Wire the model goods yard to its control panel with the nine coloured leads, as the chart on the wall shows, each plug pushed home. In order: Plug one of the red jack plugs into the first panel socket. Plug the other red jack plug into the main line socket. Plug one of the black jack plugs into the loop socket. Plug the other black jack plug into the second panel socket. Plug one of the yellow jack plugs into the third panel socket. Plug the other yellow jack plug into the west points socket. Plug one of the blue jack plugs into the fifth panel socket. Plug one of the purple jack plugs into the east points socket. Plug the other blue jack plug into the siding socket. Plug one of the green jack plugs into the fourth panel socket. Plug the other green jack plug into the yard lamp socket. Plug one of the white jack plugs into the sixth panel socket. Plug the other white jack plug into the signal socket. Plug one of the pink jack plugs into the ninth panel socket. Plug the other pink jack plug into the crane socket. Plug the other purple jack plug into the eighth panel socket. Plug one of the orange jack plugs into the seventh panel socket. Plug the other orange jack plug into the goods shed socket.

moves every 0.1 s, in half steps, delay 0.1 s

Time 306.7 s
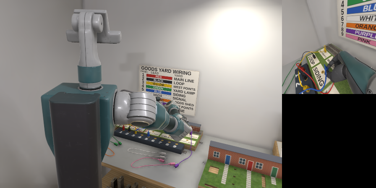C517 R505647573431570485479501598000t515537624i516558625m507545563r490543556l478542551e542610475

hold
R480504499499502503500e496498506
R463510499497502508500
R463512498497500508500
R471512496498500507500
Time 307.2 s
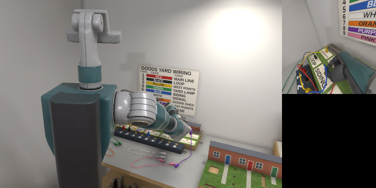C517 R500649573428568484479501598000t515537624i516558625m507545563r490543556l478542551e541610475

R483510496
R493510494
R496508495
R497506497
R497502497
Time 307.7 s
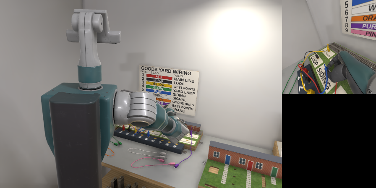C517 R497652573427566484480501598000t515537624i516558625m507545563r490543556l478542551e539612475

R496502495
R497502497
R500502500
hold
R497502497
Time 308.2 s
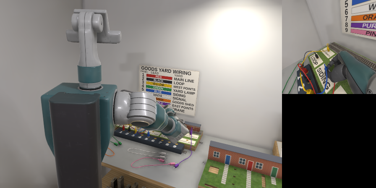C517 R498652573427566484480501598000t515537624i516558625m507545563r490543556l478542551e538612476

hold
hold
hold
R499504496
R499506496
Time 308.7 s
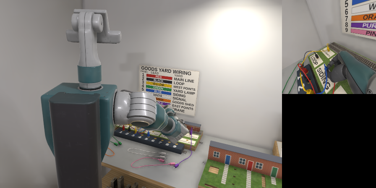C517 R497652573427566484479501598000t515537624i516558625m507545563r490543556l478542551e538612476

R497506497
hold
hold
hold
R499506496t502522491i504478490
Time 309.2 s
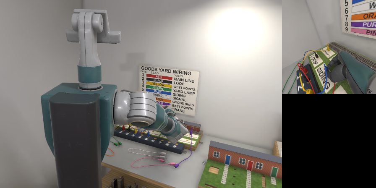C517 R497653573427566484479501598000t516537624i516558625m507545563r490543556l478542551e538612476

R499510496
R498514494
R498518494
R498522494497500499500
R498522494
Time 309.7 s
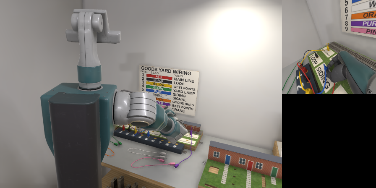C517 R497654573426566484480500598000t517537624i516557625m507545563r490543556l478542551e537613476

hold
hold
hold
R498508494t501520492i504481492r500500501l500500501
R498504494t499509497i501492497m500500502r500499502l500500503
R498502494t499496500i499504500m500499507r500499505l501498506
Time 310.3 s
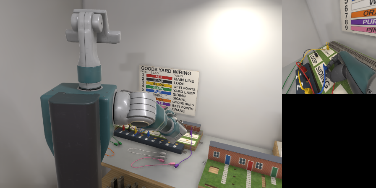C517 R498655573426566484480501598000t517537624i520558625m507545563r490543556l478542551e537613476

Rt498491500i496508500m500497509r500498505l501498507
Rt498490500i498509500m500499508
Ri498507500m500500505r500500502l500499503
Rt499497500i498502500r500500502l500500502
Ri499499500r500500502l500500502
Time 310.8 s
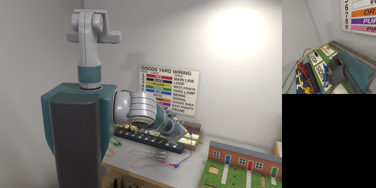C517 R497656572427566483479502598014t515527624i515568625m507544574r490541562l479539559e537613476

R499496498t500501500r500500502
R506492500r500500502
R515482500
R527468502501500497500r500499501
R530454501502504495500r500499501l500500499
R520440490502512488500
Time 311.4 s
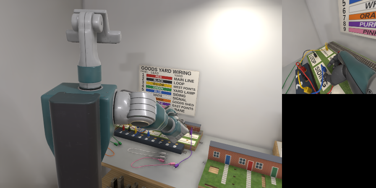C517 R501652573427567484480502598013t515527624i515566625m507544574r490541565l478539560e539611476

R502432478503520480500
R479440463502526473500
R461452455501530470500
R450470449499534466500
R446484450499536464500
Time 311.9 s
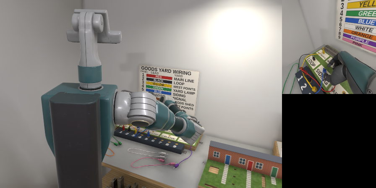C517 R501638567440580498499502600013t515527624i515566625m507544574r490540566l478539559e555607465

R449494451494538464500
R451496453492538464500
R452496454490538463500
R450496455485538463500e444502559
R449498458483540464500
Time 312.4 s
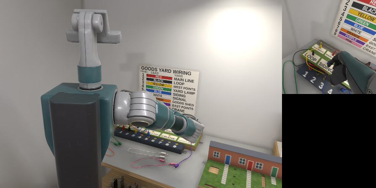C517 R489636555471595509534501594013t515527624i515566625m507544574r490540566l478539559e552607468

R451498457482540464500
R453500458479536469500
R455500462479530474500e423484556
R456508464477528475500e444426569
R460524464473532476500e448380581
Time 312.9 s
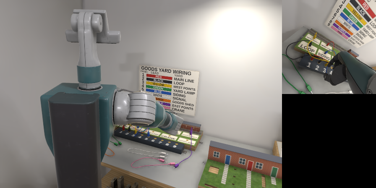C517 R478636544501600499563500578013t515527624i515566625m507544574r490540566l478539559e532606484

R470538467473536476500e435386571
R476552471474534478500e425440545
R475558475478526483500e428484524
R483550483486516491500e449502512
R490532491491508495500e470502505
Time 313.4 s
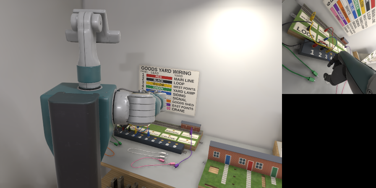C517 R471648535517595475582500557013t515527624i515566625m507544574r490540566l478539559e516587498

R496514495e486500503
R497504497500502500500
hold
R499500496500500500500
hold
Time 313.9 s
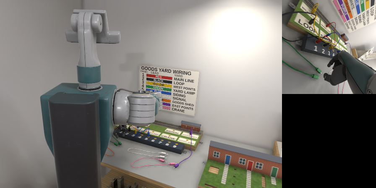C517 R470652534518594471585500553013t515527624i515566625m507544574r490540566l478539559e512587499

R497498499
R497500499
R498514501e493494503
R499530503500502500500e486494503
R500536504500504500500e486504501
R500538504e485514500
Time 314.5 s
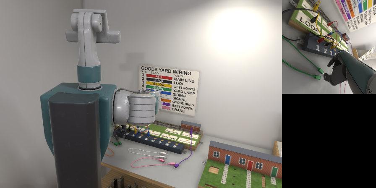C517 R470656534518594471585500553013t515527624i515566625m507544574r490540566l478539559e511586499

R498530501500502500500
R499516498
hold
hold
hold
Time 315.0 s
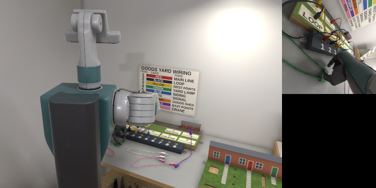C517 R470662535518594470586500552013t515527624i515566625m507544574r490540566l478539559e509589499

R494500496t500496500i500504500
R489502494t500491500i500509500
R488502492
R491502493
hold
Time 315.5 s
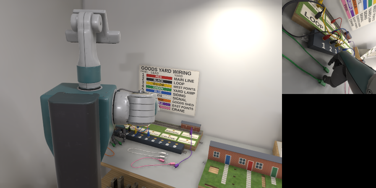C517 R469662534518594470586500552024t515520624i515574625m507544574r490540566l478539559e508589499

hold
hold
hold
R497486499
R497474499e502478506
R497480499e500476506
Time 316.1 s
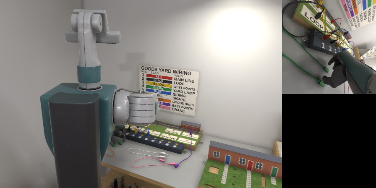C517 R468661534518594470586500552026t515519624i515575625m507544574r490540566l478539559e508589499

Re499488503
hold
R499498498
R499496496t500502500i500498500
R501486497500498500500t500505500i500495500e503484503
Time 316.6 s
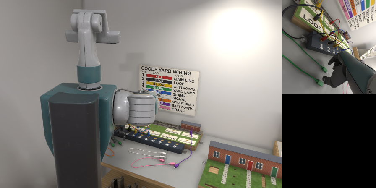C517 R468659534518594470586500552026t515519624i515575625m507544574r490540566l478539559e508586500

R505474496e507468506
R507466495500498500500t500504500i500495500e511464506
R505468496500498500500t500503500i500495500e512478502
R503480497t500503500e507488502
Re500498500
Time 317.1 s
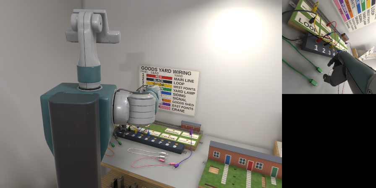C517 R470652533518594471585500553016t515525624i515568625m507544574r490540566l478539559e510580501

Ri500497500
Rt501509498i502490497m500500498r500500498l501500498
Rt500500501i500499500m499500500r499500500l501500500
Rt501507498i501493498m500500499r500500499l500500499
R497500499499498498500t500496501i499505501m500500501r500500501l500500501
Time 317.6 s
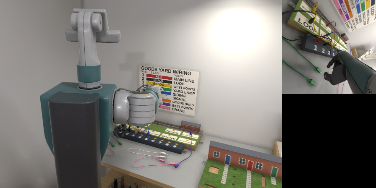C517 R470652533518594471585500553009t515529624i516562624m506544573r490540565l479539559e511579501

R496508500491500493500t500498501i499504501e474498504
R494518502480502487500e449502507
R492528507468502478500e420520504
R491536510460502475500e404550491
R492538507461502477500e398562482
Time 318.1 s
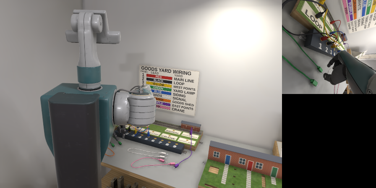C517 R469657534529584454585500553012t515527625i515566625m506544574r490540566l479539559e501581501

R494536502469502482500
R497524499485500489500
R499516496
R500508496500500500500
hold
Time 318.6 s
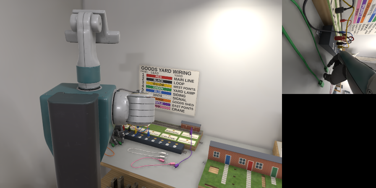C517 R469663534537570439586500552012t515527625i515566625m506544574r490540566l479539559e482592497

hold
R499500498
hold
Rt499507500i500495500
R499500498
Rt500507500i501495500
R499500496t501506500i501495500
Rt500506500i500495500
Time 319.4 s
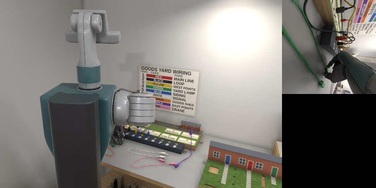C517 R469664534536570439586500551004t515534625i515561625m506544574r490540566l479539559e482592497

Rt500504500i500496500
Rt500508497i501492497m500500499r500500499
Rt502515494i503485494m500500497r500500497l500500497
Rt502518493i503482493l501500497
Rt502510496i502489496m500500497r500500497
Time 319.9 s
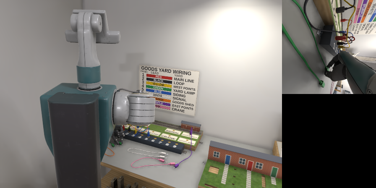C517 R469664534536570439586500551000t515537625i516559626m506544573r490540565l479539559e482592497

Rt502514495i503486495m500500497r500500497l501501498
R501490497t501512496i502488496m500500497l500500498
R504478499503498501500t501514495i502486495m500500497r500500497l500500498
R513454501510494505500t501512496i501487496m500500497r500500497l500500498e553456520
R523430504517490510500t502512496m500500497l500501498e583432525
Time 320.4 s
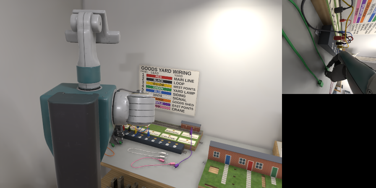C517 R469662534536571440586500552000t515537624i516559625m507544568r490540560l479540555e484591498

R534414504524486516500t502514495i502486495m500500497r500501498l500501498e601402522
R540410504528482521500t502518493i503482492m500500497r500501498l500501498e608388511
R544414502531480524500t503521492i504479491e615406498
R545424504533478528500t503524490i504477490m500501498r500501499l500501499e624438481
R545444504532476532500t504526488i505475488e626456465
